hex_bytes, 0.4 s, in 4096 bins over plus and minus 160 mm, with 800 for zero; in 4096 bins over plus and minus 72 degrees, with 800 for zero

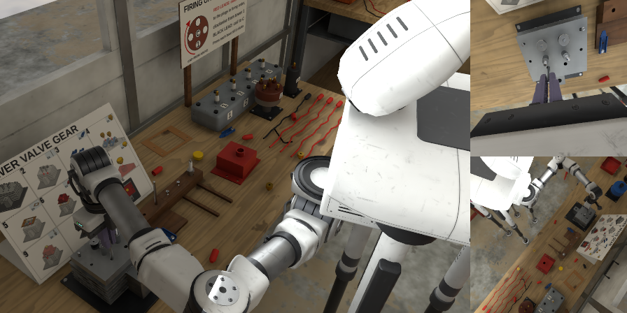R -245 781 615, 0 100 0, 56 0 83, 5. Base. Camera 957, 3 64 76, 100 -5 0

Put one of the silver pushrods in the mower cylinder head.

8157FB9DC800800800FEF800800800
